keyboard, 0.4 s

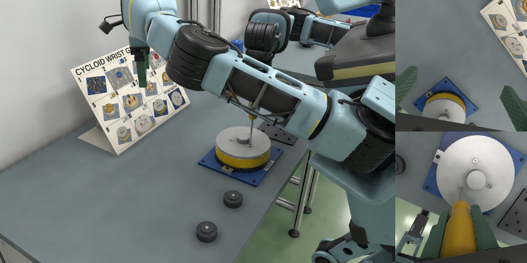R 157 490 874, 0 100 0, -12 0 99, 27. L -146 387 890, 0 100 0, -7 0 100, 110. Base. Camera 688, 0 54 84, 100 0 0

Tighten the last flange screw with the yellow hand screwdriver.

R> f2 x26
